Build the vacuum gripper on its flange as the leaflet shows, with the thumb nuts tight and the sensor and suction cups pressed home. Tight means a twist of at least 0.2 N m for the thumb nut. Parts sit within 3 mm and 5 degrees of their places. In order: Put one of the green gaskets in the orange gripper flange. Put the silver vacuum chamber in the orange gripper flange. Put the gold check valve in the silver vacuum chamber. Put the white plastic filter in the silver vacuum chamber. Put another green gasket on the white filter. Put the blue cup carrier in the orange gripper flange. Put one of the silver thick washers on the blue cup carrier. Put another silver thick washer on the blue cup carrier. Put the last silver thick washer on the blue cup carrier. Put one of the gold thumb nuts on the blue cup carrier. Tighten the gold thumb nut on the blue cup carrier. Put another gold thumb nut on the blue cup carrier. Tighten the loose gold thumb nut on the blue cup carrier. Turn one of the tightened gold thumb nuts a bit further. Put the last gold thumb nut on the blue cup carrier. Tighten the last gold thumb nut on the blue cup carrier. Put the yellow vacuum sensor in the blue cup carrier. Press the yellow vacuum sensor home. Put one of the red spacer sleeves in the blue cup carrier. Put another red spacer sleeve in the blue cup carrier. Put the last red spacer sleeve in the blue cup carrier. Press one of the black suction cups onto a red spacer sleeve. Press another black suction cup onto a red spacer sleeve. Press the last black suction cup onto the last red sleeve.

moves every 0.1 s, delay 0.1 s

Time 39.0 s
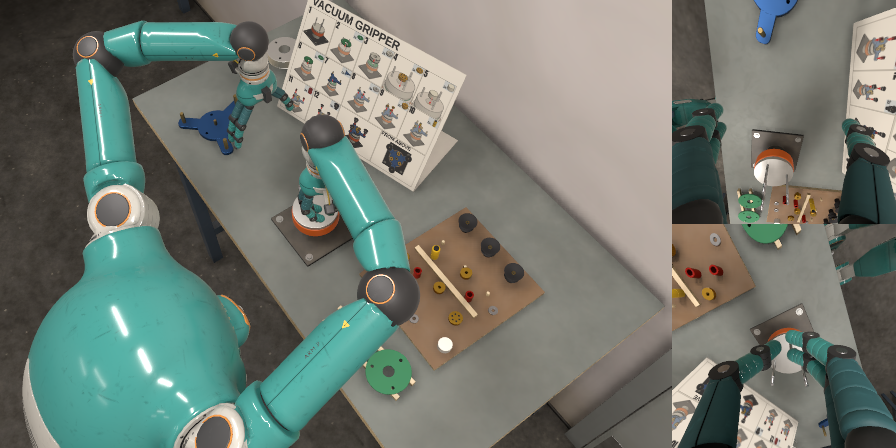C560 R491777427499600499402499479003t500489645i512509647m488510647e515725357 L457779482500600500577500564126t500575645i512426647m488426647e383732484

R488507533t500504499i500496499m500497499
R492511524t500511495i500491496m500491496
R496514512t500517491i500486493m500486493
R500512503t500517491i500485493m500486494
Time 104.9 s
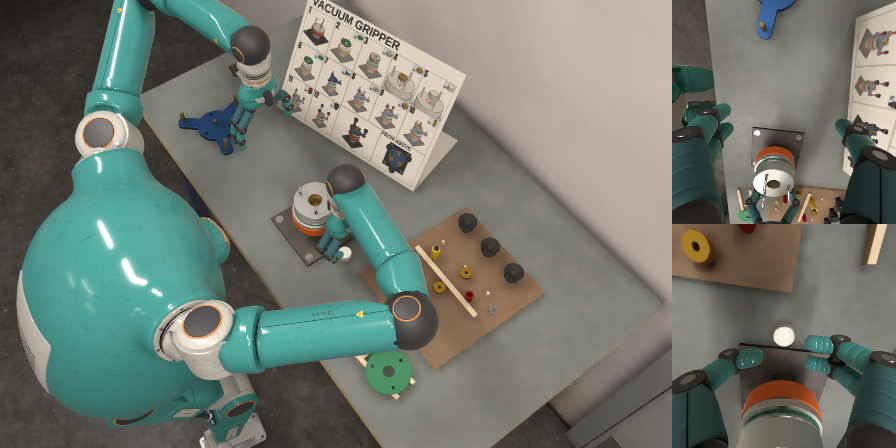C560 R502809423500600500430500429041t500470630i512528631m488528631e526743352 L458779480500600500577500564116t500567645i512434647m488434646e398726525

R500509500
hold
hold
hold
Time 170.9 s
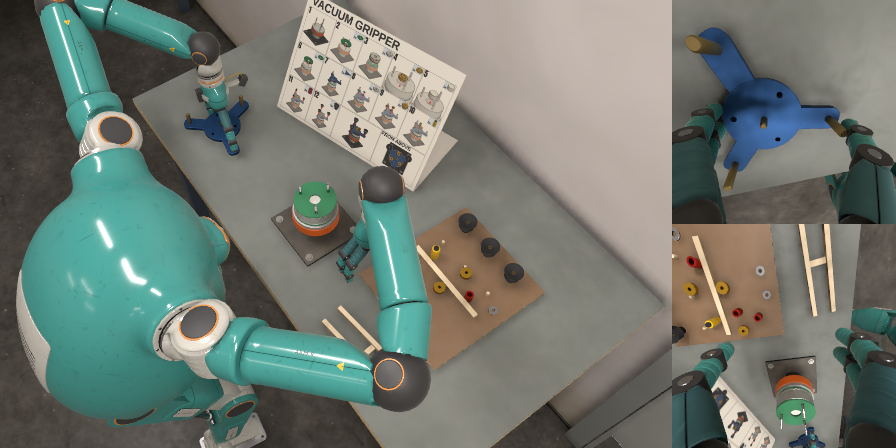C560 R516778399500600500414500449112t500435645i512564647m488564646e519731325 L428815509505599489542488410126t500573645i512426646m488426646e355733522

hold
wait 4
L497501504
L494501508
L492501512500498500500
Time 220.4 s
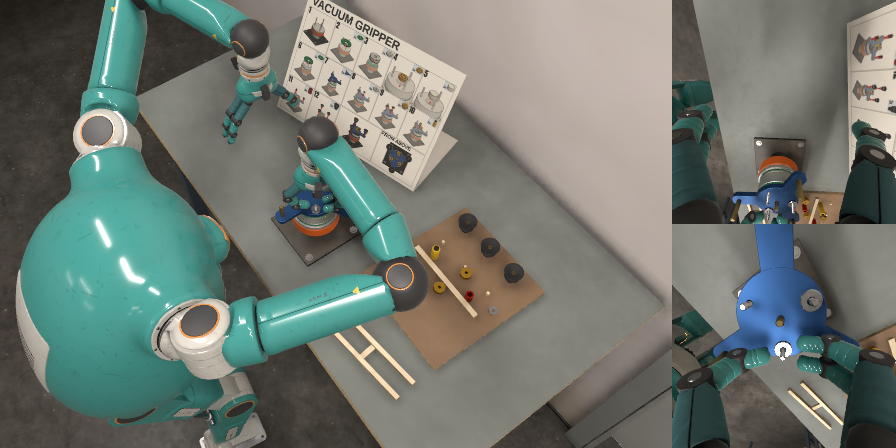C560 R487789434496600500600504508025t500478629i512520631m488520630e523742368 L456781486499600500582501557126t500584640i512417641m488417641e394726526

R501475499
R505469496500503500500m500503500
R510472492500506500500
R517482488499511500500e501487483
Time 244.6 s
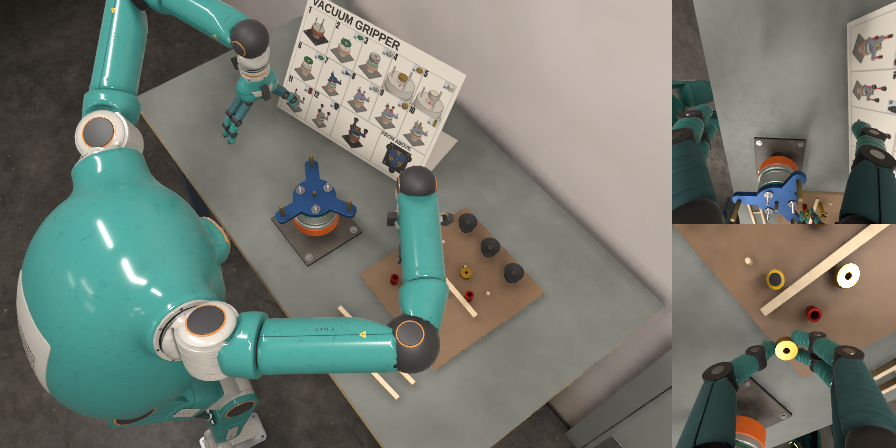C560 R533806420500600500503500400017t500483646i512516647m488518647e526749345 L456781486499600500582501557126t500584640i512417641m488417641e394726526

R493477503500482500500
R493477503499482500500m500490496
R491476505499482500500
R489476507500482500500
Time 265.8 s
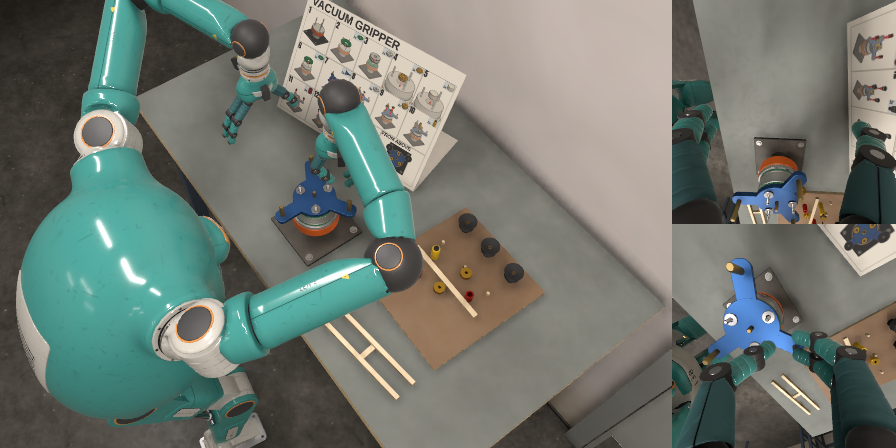C560 R499774441500600500600500505022t500480645i512519646m488519646e519730371 L456781486499600500582501557126t500584640i512417641m488417641e393726526

R519501489499519500500
R520501488500519500500
R520501489500519500500
R519501489500518500500
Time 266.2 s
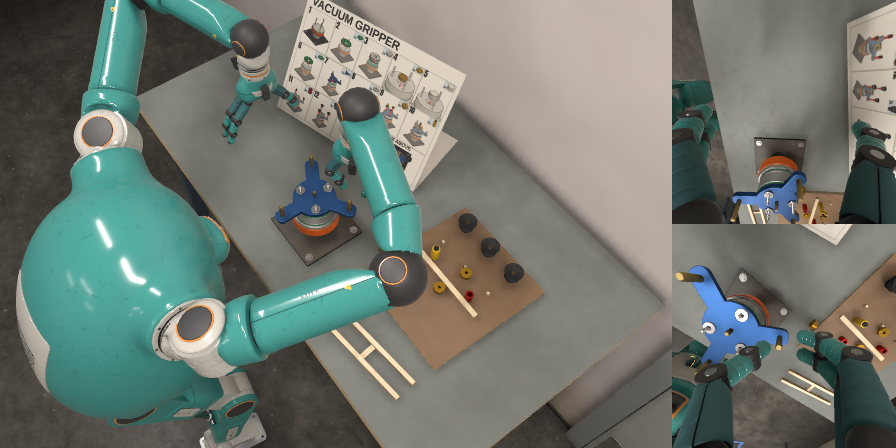C560 R506774437500600500598500480028t500477645i512522646m488522646e521730365 L456781486499600500582501557126t500584640i512417641m488417641e393726526

R519501488500518500500
R520501488500519500500
R520501489500519500500
R517503491500519500500e500497488
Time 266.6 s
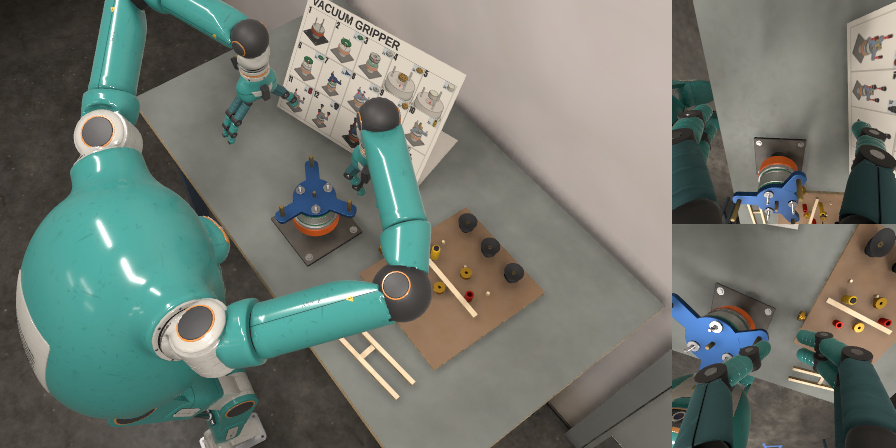C560 R516774431499600500587501450028t500477645i512522646m488522646e522730359 L456781486499600500582501557126t500584640i512417641m488417641e393726526

R513508492500519500500 Le500503501
R511521492500518499500e503506490
R510540491499518500500
R507539494501518499500
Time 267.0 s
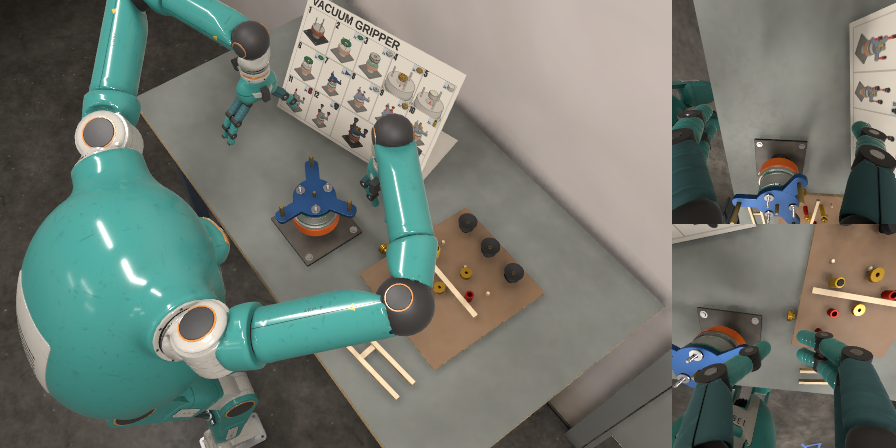C560 R521782428500600500570500428028t500477645i512522646m488522646e523733354 L456782486499600499582501557126t500584640i512417641m488417641e394727526

R503549495500516500500
R501547498500510500500
R500542499
R499532499
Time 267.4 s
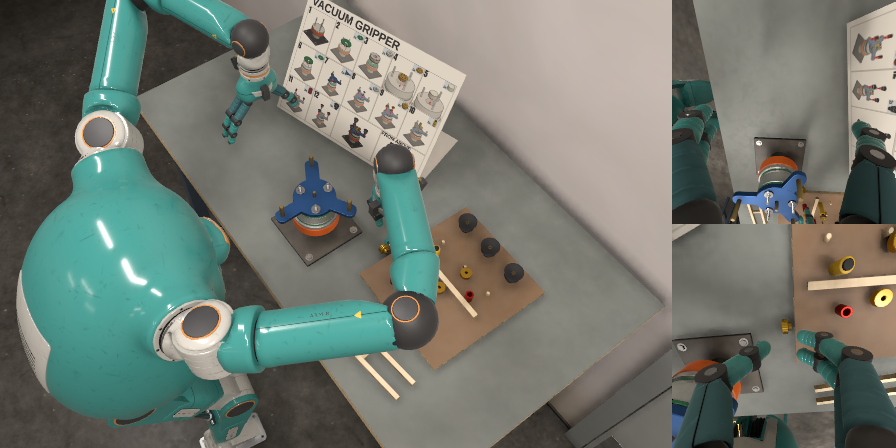C560 R523801426500600500554500416028t500477645i512522646m488522646e525740351 L456781486499600500582501557126t500584640i512417641m488417641e394727526

R499522500 L500500500
R500512500
R500504500
hold
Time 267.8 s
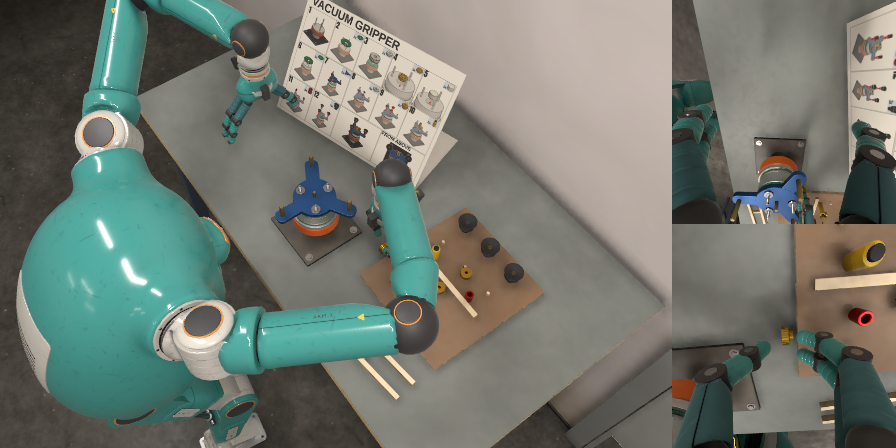C560 R523809426500600500555500416028t500477645i512522646m488522646e526745351 L456781486499600500582501557126t500584640i512417641m488417641e394727526

hold
R501505500t500502500i500499500m500499500e500499501
R502510500499499500500t500510497i500493498m500493498
R501511500t500503500i500499500m500498500
R500509500t500510497i500492498m500492498
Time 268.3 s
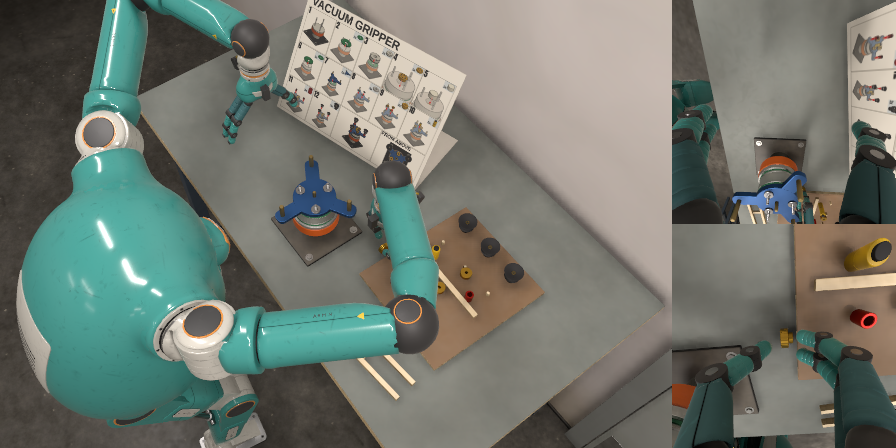C560 R523811426500600500555500417024t500479645i512521646m488520646e526745352 L456781486499600500582501557126t500584640i512417641m488417641e394727526

R500507500t500497501i500501501m500501501
R500505500t500497501
hold
hold
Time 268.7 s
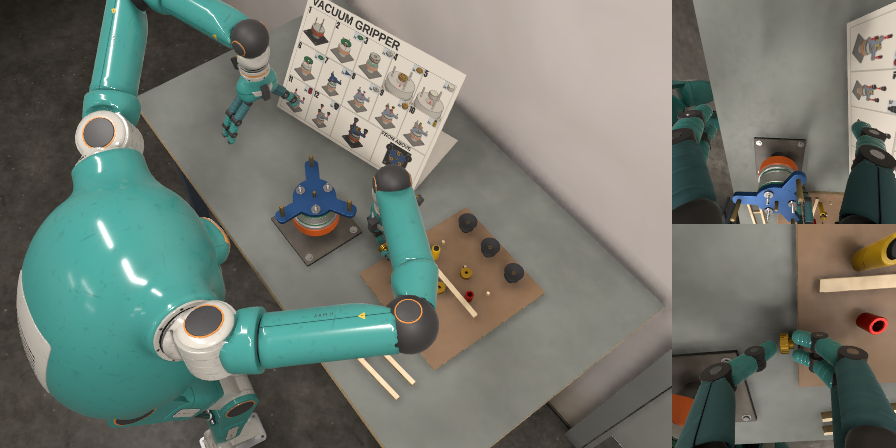C560 R523814426500600499555500417018t500482644i512518646m488517646e526747352 L456781486499600500582501557126t500584640i512417641m488417641e394727526

hold
Rt500504500i500496500m500496500
hold
Rt500504500m500495500
Rt500504500i500496500m500495500
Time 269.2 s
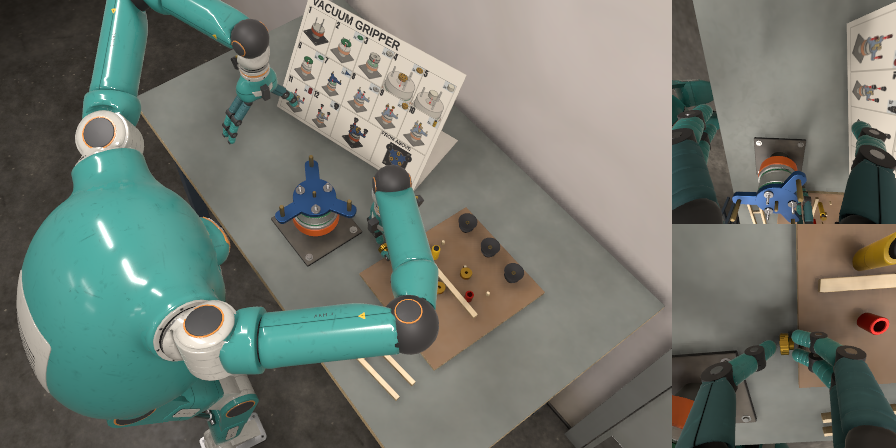C560 R523815426500600499555500417015t500483645i512516646m488516646e526747352 L456781486499600500582501557126t500584640i512417641m488417641e394727526

Rt500504500i500496500m500495500
Rt500504500i500496500m500495500
Rt500504500i500496500m500495500
Rt500499500i500495500m500500499
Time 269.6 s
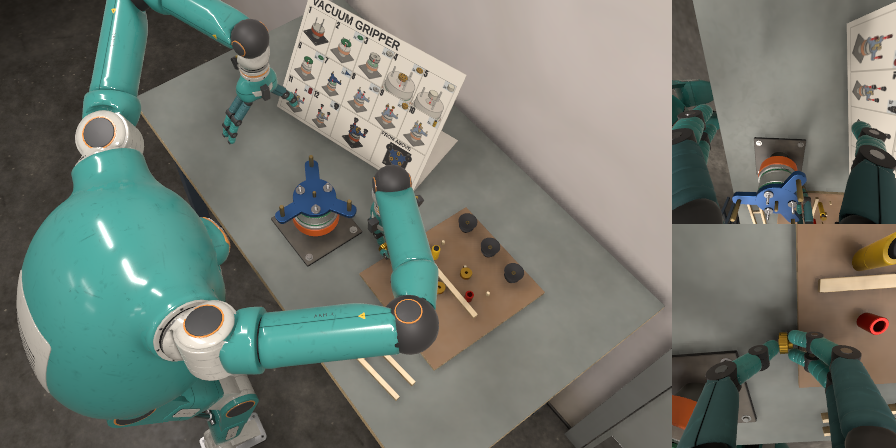C560 R523815426500600499555500417008t500487645i512513646m488512647e526747352 L456781486499600500582501557126t500584640i512417641m488417641e394727526

Ri500495500m500500499
Rt500502499i500499499m500497499
Rt500507498i500499499m500495499
Rt500506498m500496499
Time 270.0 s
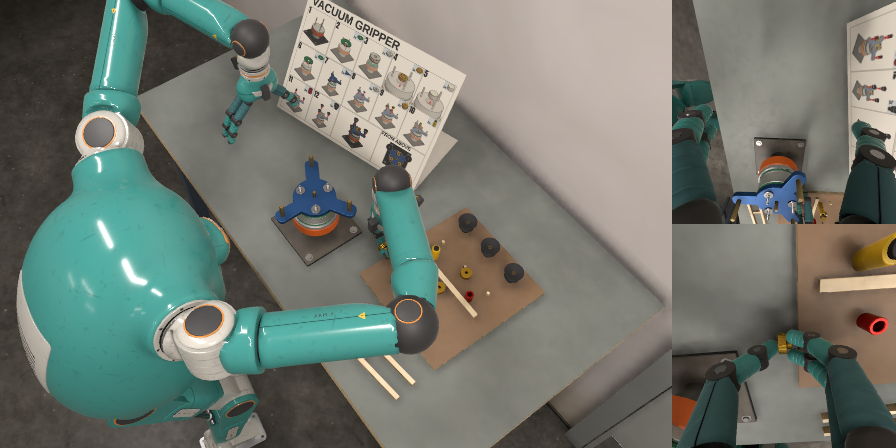C560 R523815426500600499555500417008t500486646i512511647m488511647e526747352 L456781486499600500582501557126t500584640i512417641m488417641e394727526

hold
Rt500503499m500495498
Ri500497499
hold
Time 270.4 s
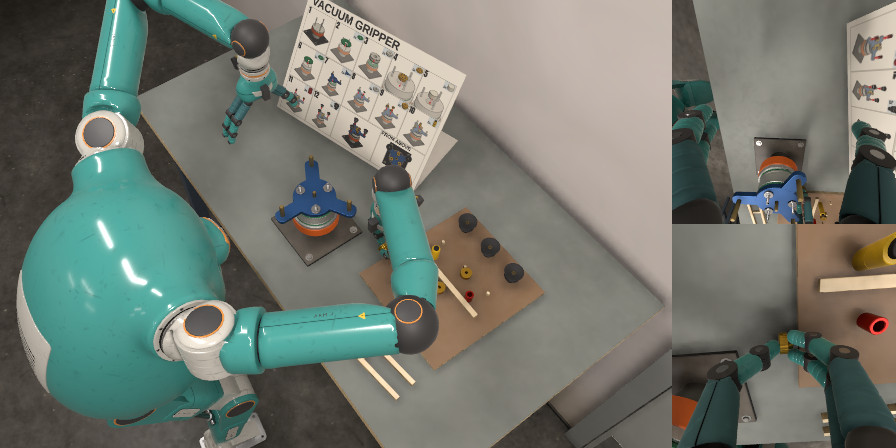C560 R523815426500600499555500417007t500488645i512512647m488511647e526747352 L456781486499600500582501557126t500584640i512417641m488417641e394727526

hold
R501500502
R501500505
R501500508
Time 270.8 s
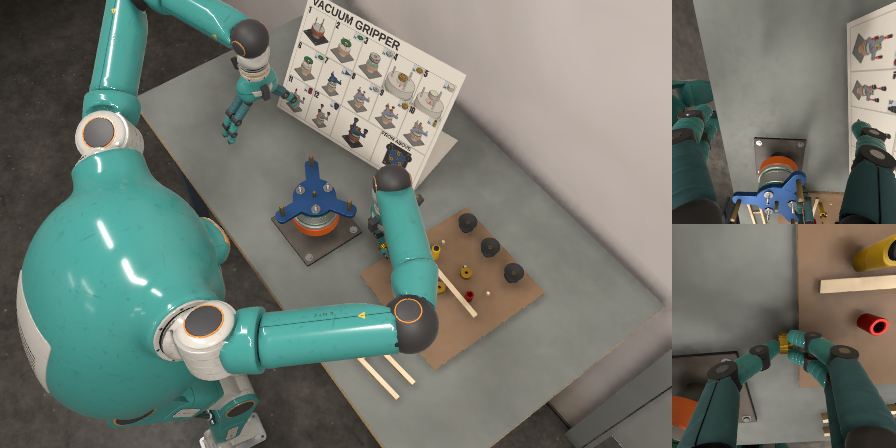C560 R523815426500600499555500417007t500488645i512511647m488511647e526747352 L456781486499600500582501557126t500584640i512417641m488417641e394727526

R502500511
R502500512
R502500513
R502500513m500494498
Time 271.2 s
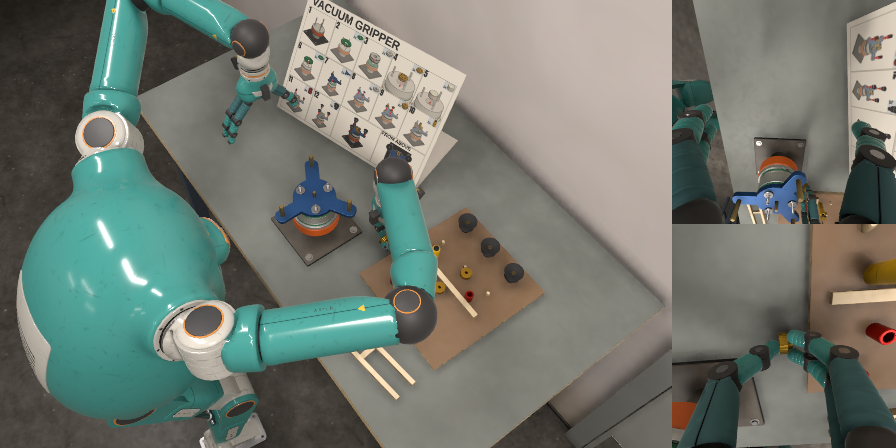C560 R524815430500600499555500417007t500488645i512511647m488511647e526748356 L456781486499600500582501557126t500584640i512417641m488417641e394727526

R502500513
R502500513t500504499
R502500513
R502500512
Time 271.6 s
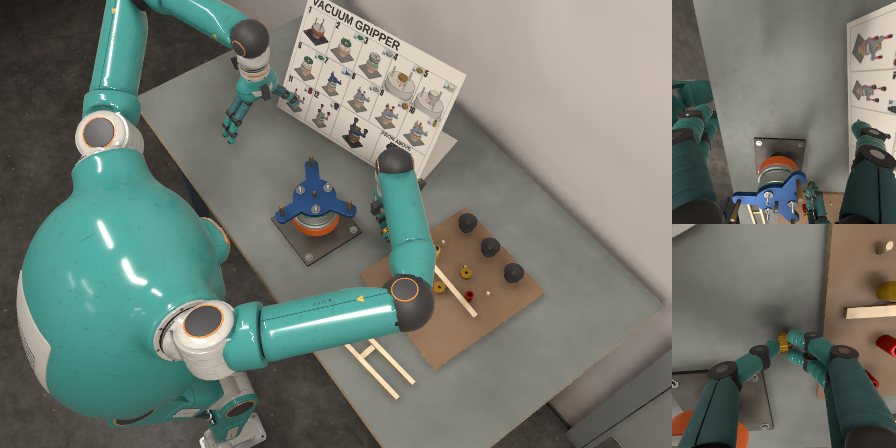C560 R525814437500600499555500417007t500487646i512511647m488511647e526748362 L456781486499600500582501557126t500584640i512417641m488417641e394727526

R502500510
R501500506
hold
hold
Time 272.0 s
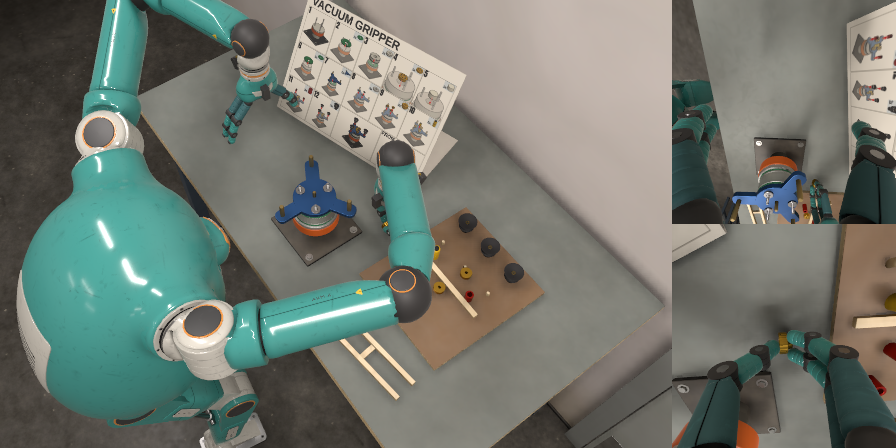C560 R525814440500600499555500417006t500487646i512511647m488511647e525749366 L456781486499600500582501557126t500584640i512417641m488417641e394727526

hold
Rt500502499i500499499m500497499
Rt500499500i500500501m500501500
Rt500498500i500502500m500502500
Rt500497500i500503500m500503500
Rt500496500i500504500m500504500
Rt500493500i500508500m500508500
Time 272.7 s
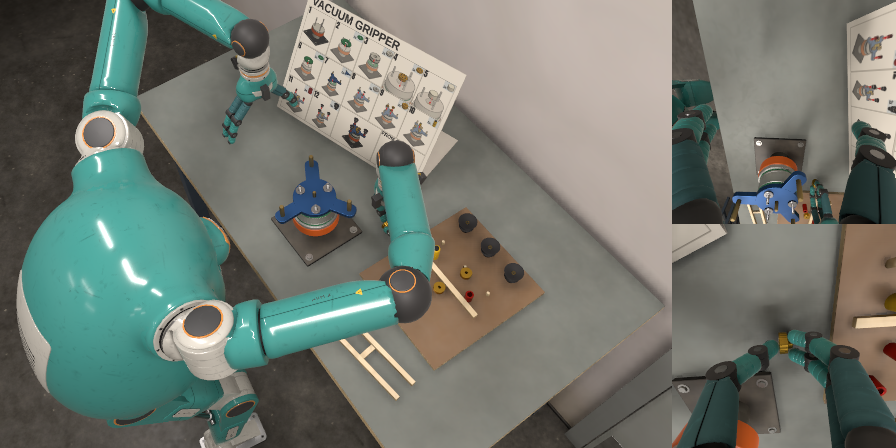C560 R525814440500600500555500417009t500486646i512512647m488512647e525749366 L456781486499600500582501557126t500584640i512417641m488417641e394727526

Rt500486500i500515500m500515500
Rm500514500
hold
hold
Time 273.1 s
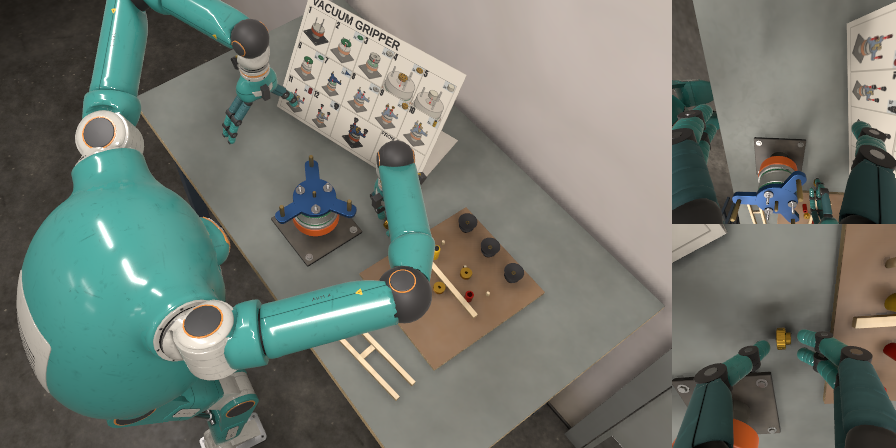C560 R525814440500600499555500417034t500474646i512525647m488525647e525749366 L456781486499600500582501557126t500584640i512417641m488417641e394727526

hold
hold
hold
hold
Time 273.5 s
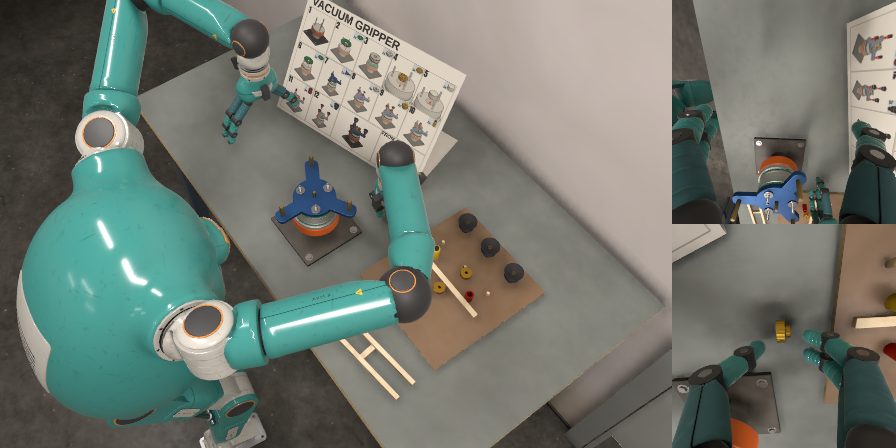C560 R525814440500600499555500417041t500470646i512529647m488529647e525749366 L456781486499600500582501557126t500584640i512417641m488417641e394727526

hold
hold
hold
R505499501
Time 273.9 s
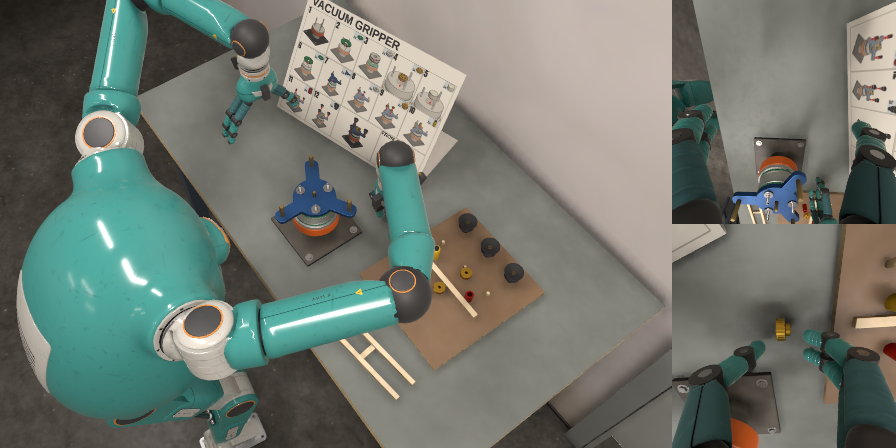C560 R525814440500600499555500417042t500470646i512529647m488529647e525749366 L456781486499600500582501557126t500584640i512417641m488417641e394727526

R509498502501501500500
R511497503
R511497502
R507498499
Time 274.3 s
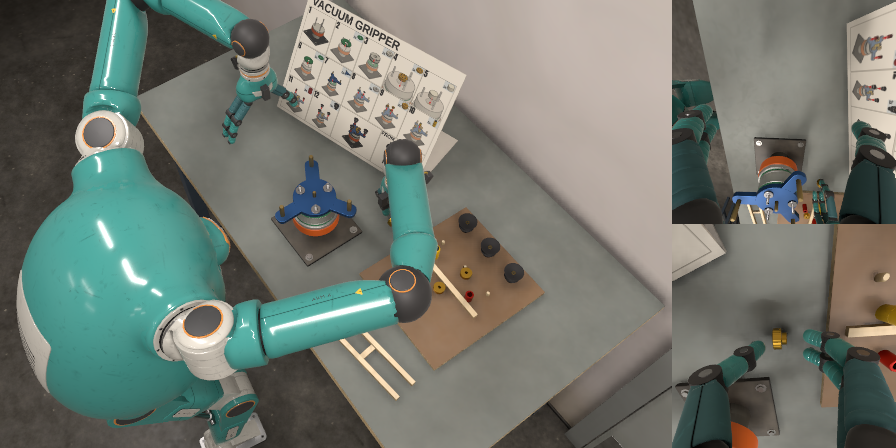C560 R529814441500600500555500416042t500470646i512529647m488529647e525749366 L456781486499600500582501557126t500584640i512417641m488417641e394727526

R504500497
R504501495
R504500494
R504500494
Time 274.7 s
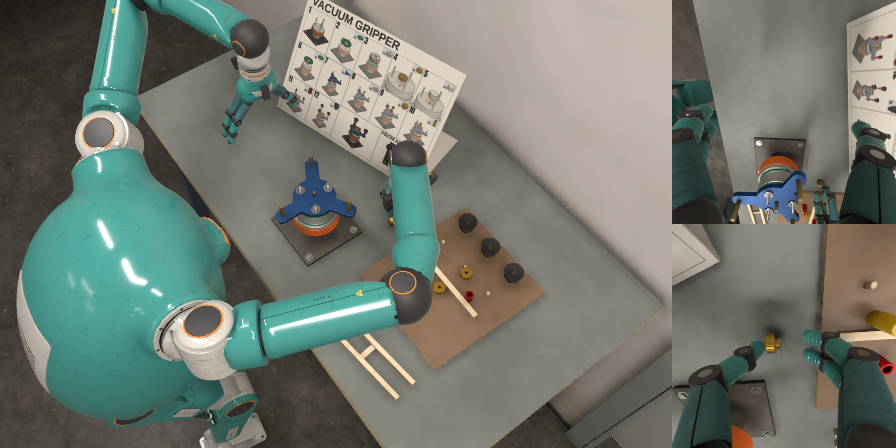C560 R531813439500600500555500416042t500470646i512529647m488529647e525749365 L456781486499600500582501557126t500584640i512417641m488417641e394727526

R504500494
R504501494
R504500494
R504500495
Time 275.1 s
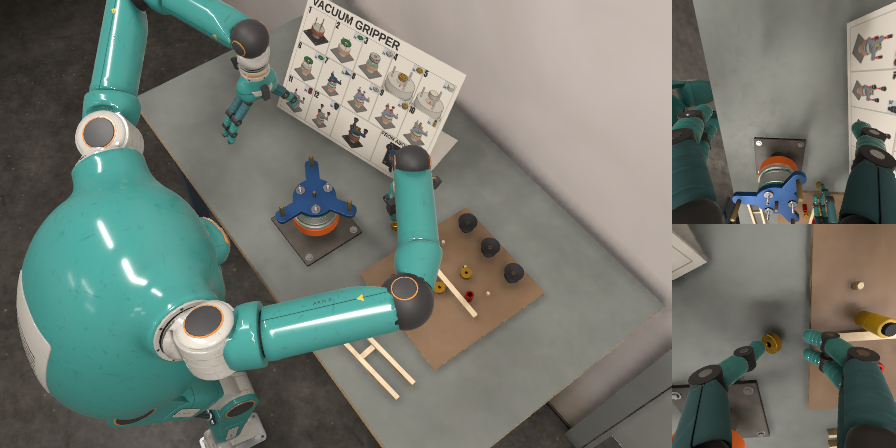C560 R533813437500600500555500416042t500470646i512529647m488529647e525749363 L456781486499600500582501557126t500584640i512417641m488417641e394727526

R503500495
R503500495
R503500496
hold
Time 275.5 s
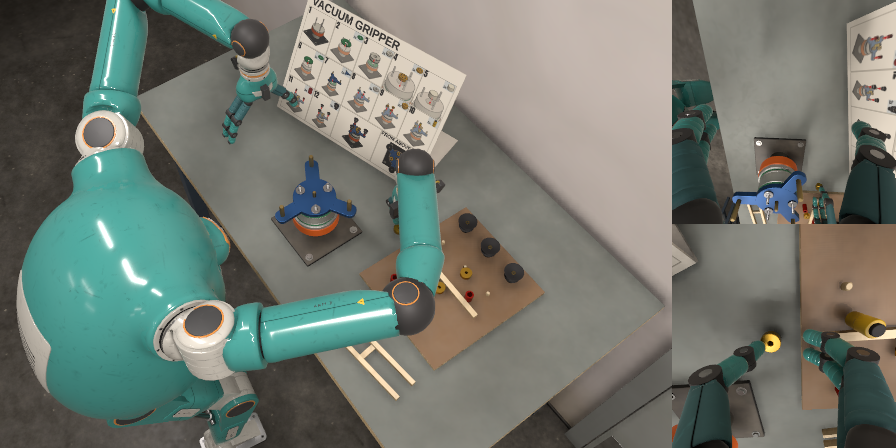C560 R535813435500600500555500416042t500470646i512529647m488529647e526749361 L456781486499600500582501557126t500584640i512417641m488417641e394727526

hold
R500500500
hold
Rt500504500i500496500m500495500
R497499504499498500500t500504499i500497499m500497499
R495499509499497500500t500503500i500496500m500496500
R494500511500497500500t500503499i500498499m500497499
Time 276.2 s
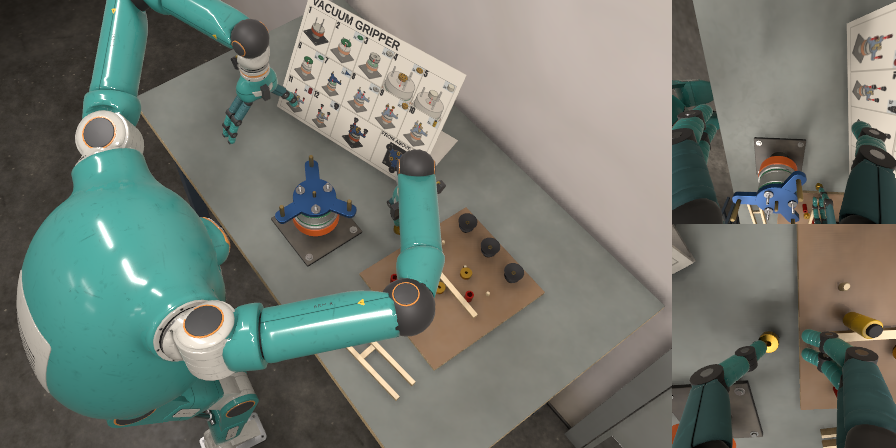C560 R534813435500600500556500417037t500473646i512527647m488527647e526749361 L456781486499600500582501557126t500584640i512417641m488417641e394727526

R495501510t500504499i500497499m500496499
R497503506500500500500t500501500i500499500m500499500
R499505502t500499501
R500507500t500498501
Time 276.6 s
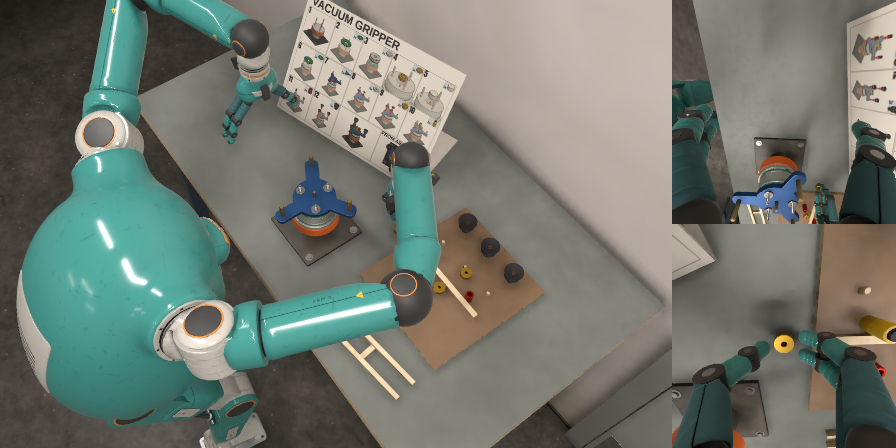C560 R532814439500600500558500418030t500476645i512524646m488523646e525749365 L456781486499600500582501557126t500584640i512417641m488417641e394727526

R500507500
R500505500
R500503499
R500502499
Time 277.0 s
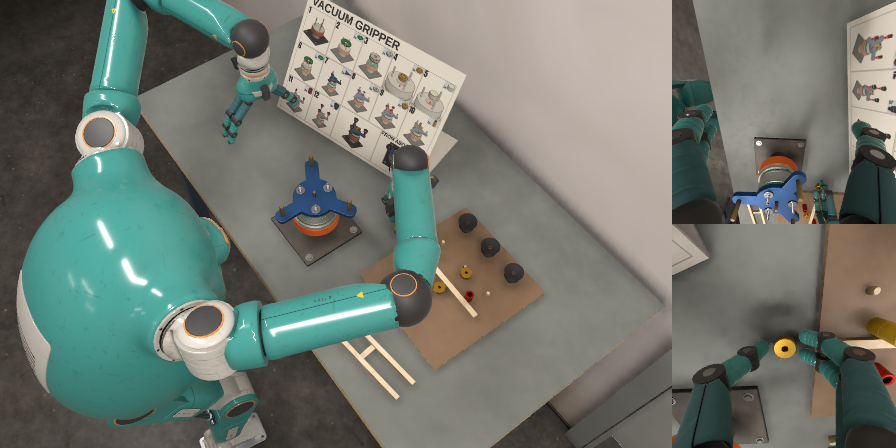C560 R532816439500600500557500418033t500475646i512524646m488524647e525751365 L456781486499600500582501557126t500584640i512417641m488417641e394727526

hold
hold
hold
Rt500505500i500495500m500495500
hold
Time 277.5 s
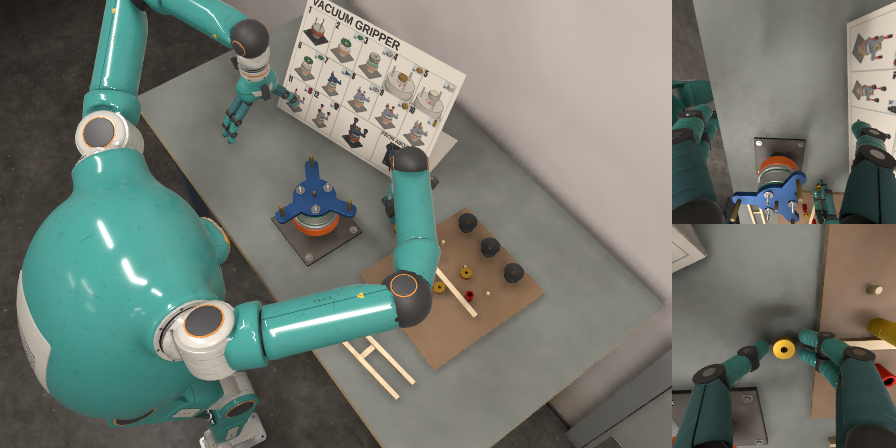C560 R532817439500600500557500418032t500475646i512524646m488524647e525751365 L456781486499600500582501557126t500584640i512417641m488417641e394727526

Rt500505500m500495500
Rt500505500i500495500m500495500
Rt500505500i500496500m500495500
Rt500503500i500495500m500495500
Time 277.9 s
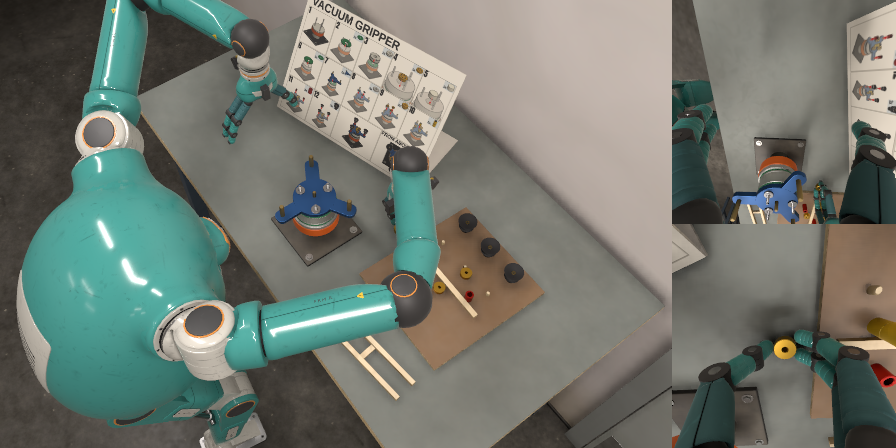C560 R532817439500600500557500418021t500480646i512518646m488519647e525751365 L456781486499600500582501557126t500584640i512417641m488417641e394727526

Rt500500499i500495500m500500499
Ri500495500m500500499
Rt500504499i500499500m500497499
Rt500508498i500499499m500494499
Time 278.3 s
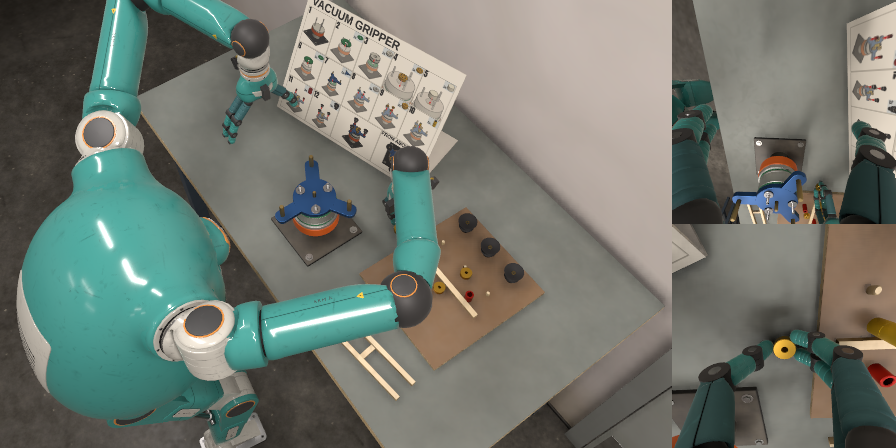C560 R532817439500600500557500418019t500480646i512515647m488518646e525751365 L456781486499600500582501557126t500584640i512417641m488417641e394727526

Rt500510497i500497498m500493498
Ri500496498m500493498
Ri500495498
Rt500507498
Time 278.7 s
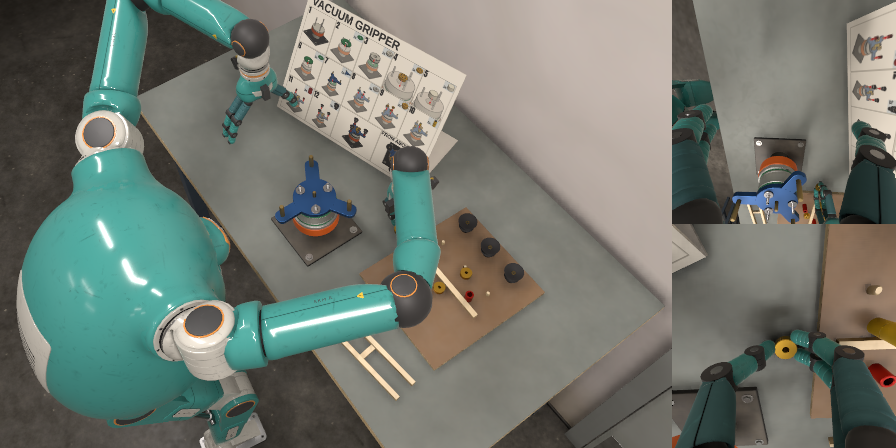C560 R532817439500600500557500418017t500482645i512515646m488518647e525751365 L456781486499600500582501557126t500584640i512417641m488417641e394727526

hold
hold
hold
R500501500
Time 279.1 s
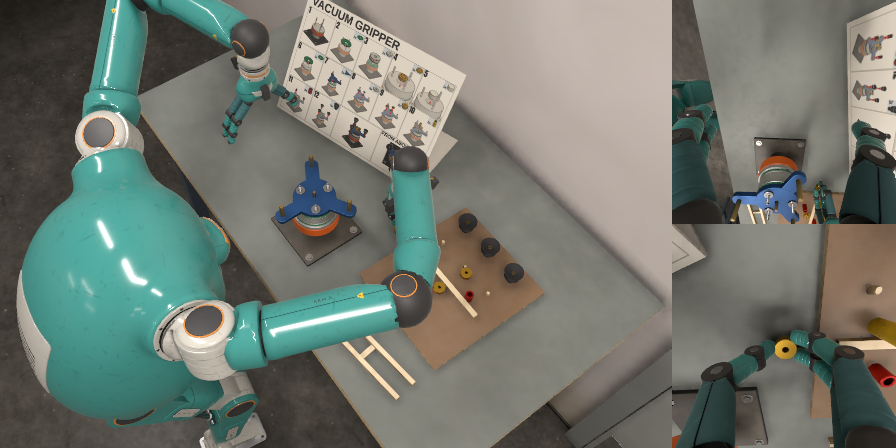C560 R532817439500600500557500418017t500482646i512515646m488518647e525751365 L456781486499600500582501557126t500584640i512417641m488417641e394727526

R500502500
hold
R500502500
Rt500509497m500492497
Ri500495498m500491497
Rt500510496i500494498m500490497
hold
R500500500
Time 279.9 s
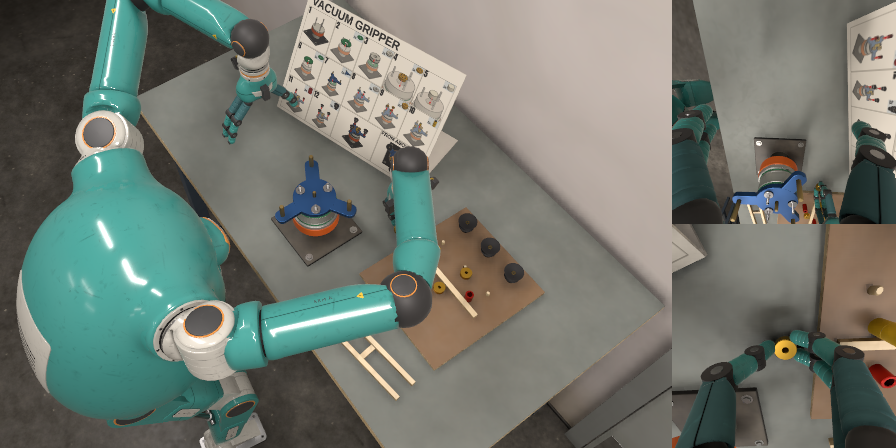C560 R532817439500600500557500418016t500482645i512515646m488517646e525751365 L456781486499600500582501557126t500584640i512417641m488417641e394727526

R500498500
R500496500
R500495500500499500500
R500496500500491500500
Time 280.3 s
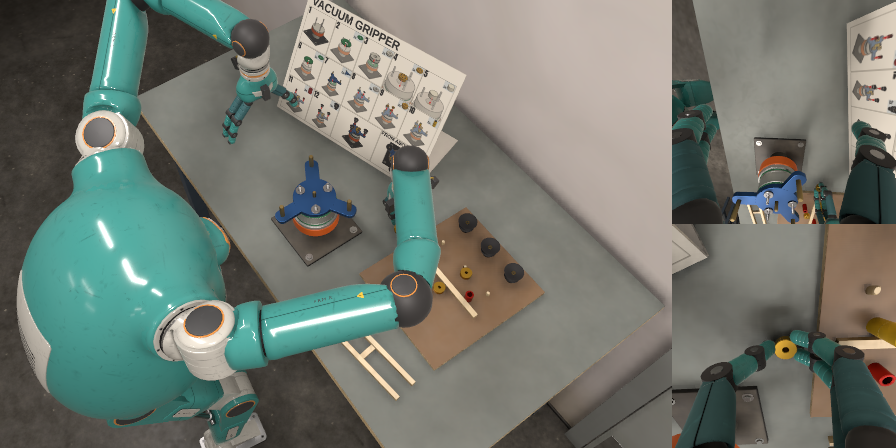C560 R532816439500600500558500418017t500482645i512515646m488518647e525751365 L456781486499600500582501557126t500584640i512417641m488417641e394727526

R500498500500482500500e499496500
R500500500500472500500
R499500500500463500500
R499502499500458501500
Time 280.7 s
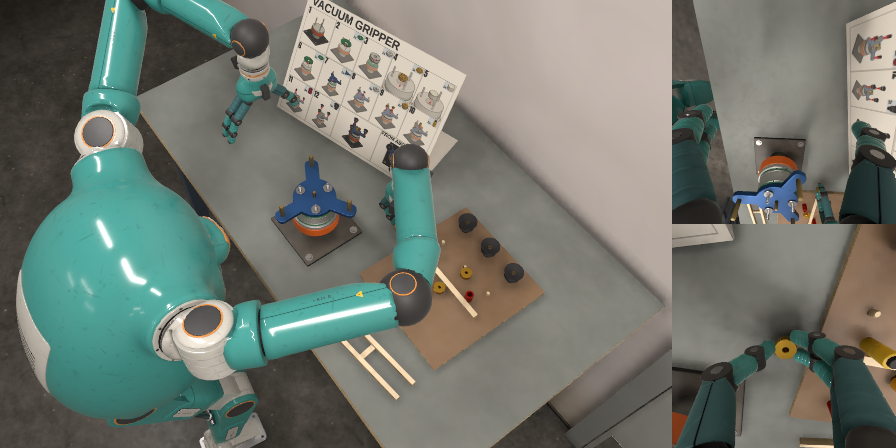C560 R532815439500600500581500441017t500482645i512515646m488518647e525749365 L456781486499600500582501557126t500584640i512417641m488417641e393726526

R499499500500456501500
R500499499500455500500
R499500499500455500500
R500501499500458500500
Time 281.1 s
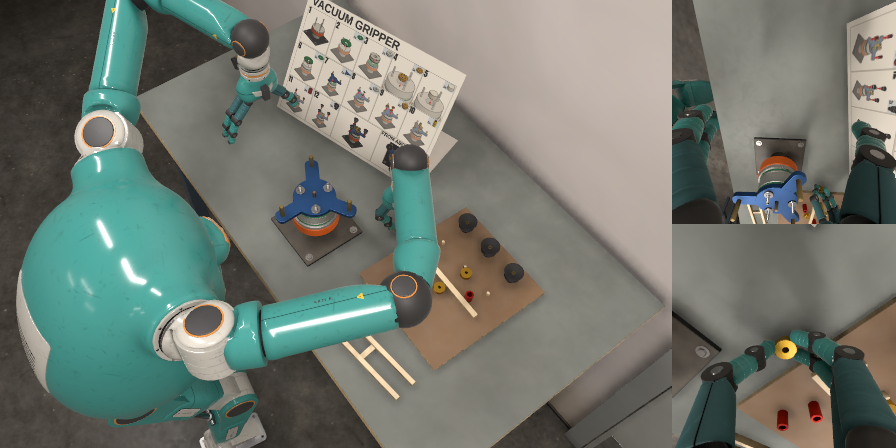C560 R532815438500600499600500502017t500482645i512515646m488518647e525751365 L456781486499600500582501557126t500584640i512417641m488417641e394726526

R500500500500463500500
R500499500500471500500
R500500500500480500500
R500500500500490500500
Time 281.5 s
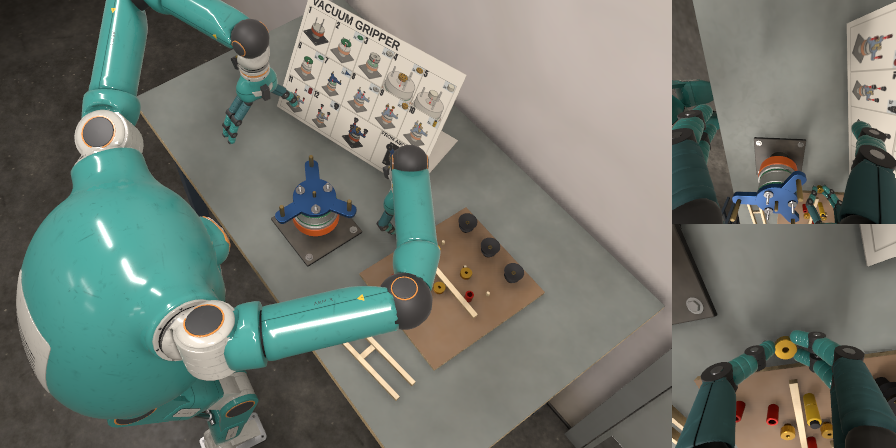C560 R532815438500600499587500550017t500482645i512515646m488518647e525752364 L456781486499600500582501557126t500584640i512417641m488417641e394726526

hold
hold
hold
R499496501
R497493503
